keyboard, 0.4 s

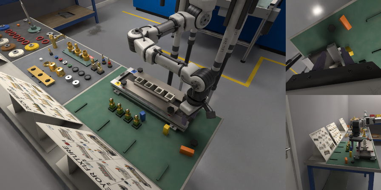R 195 593 417, 0 100 1, -79 1 -62, 48. Base. Camera 715, 0 73 69, 100 0 0

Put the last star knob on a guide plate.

> d24 f17 s41 q16
